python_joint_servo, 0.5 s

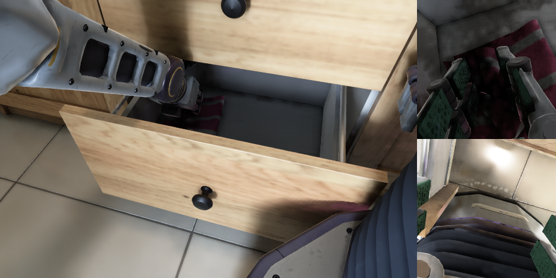R joints 27 16 -73 97 30 -90 72, 347 53 346, 0 0 -100, 0 -100 0, 112. L joints 5 33 -31 51 35 -9 9, 517 471 139, 62 3 -79, 3 -100 -2, 32. Torso joints 35. Camera 26 261 616, 62 21 -75, 29 -96 -2
right.servo_j([0.470, 0.273, -1.282, 1.696, 0.525, -1.578, 1.252])
right.gripper.move(0.112)
left.servo_j([0.091, 0.582, -0.534, 0.898, 0.610, -0.166, 0.166])
left.gripper.move(0.032)
torso.move(0.035)

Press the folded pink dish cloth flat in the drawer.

left.servo_j([0.096, 0.597, -0.552, 0.899, 0.632, -0.161, 0.164])
